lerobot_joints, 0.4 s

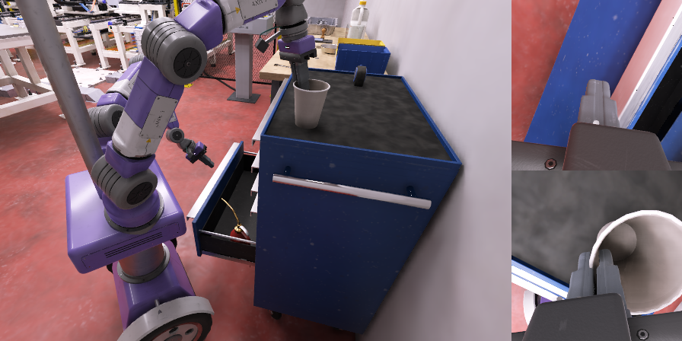R joints -21 23 -10 58 -26 90 10, 513 -217 690, 24 -13 -96, -5 -99 12, 7. L joints 44 51 6 128 -37 -33 54, 409 256 178, 61 -28 -74, 67 -32 67, 0. Torso joints 10. Camera 32 -766 925, 43 69 -59, 86 -51 2
{"right_j1.pos": -21.1, "right_j2.pos": 23.0, "right_j3.pos": -9.6, "right_j4.pos": 58.3, "right_j5.pos": -26.0, "right_j6.pos": 90.4, "right_j7.pos": 10.0, "right_grip.pos": 8, "left_j1.pos": 44.5, "left_j2.pos": 50.5, "left_j3.pos": 6.0, "left_j4.pos": 128.4, "left_j5.pos": -37.4, "left_j6.pos": -33.4, "left_j7.pos": 54.0, "left_grip.pos": 0, "t1.pos": 10.3}

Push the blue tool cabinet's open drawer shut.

{"right_j1.pos": -21.1, "right_j2.pos": 22.9, "right_j3.pos": -9.6, "right_j4.pos": 58.7, "right_j5.pos": -26.0, "right_j6.pos": 90.1, "right_j7.pos": 10.1, "right_grip.pos": 40, "left_j1.pos": 44.5, "left_j2.pos": 50.5, "left_j3.pos": 6.0, "left_j4.pos": 128.4, "left_j5.pos": -37.4, "left_j6.pos": -33.4, "left_j7.pos": 54.0, "left_grip.pos": 0, "t1.pos": 10.3}
